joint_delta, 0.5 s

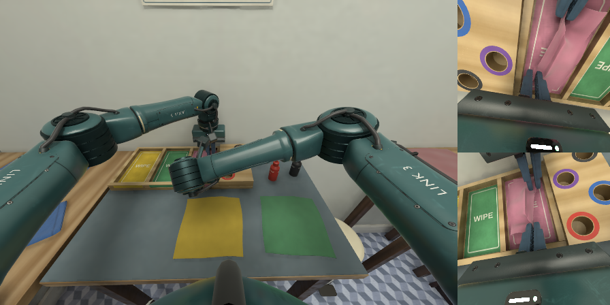R joints 95 0 -104 100 -133 86 107, 479 85 30, 72 1 -70, 1 -100 0, 3. L joints 93 11 -94 57 -88 87 -133, 589 69 29, 4 1 -100, -1 100 0, 7. Torso joints 254. Base. Head 0 37. Camera 116 0 395, 80 0 -60, 0 -100 0

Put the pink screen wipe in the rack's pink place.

R500513497514497499501515 L499508501512500496508515
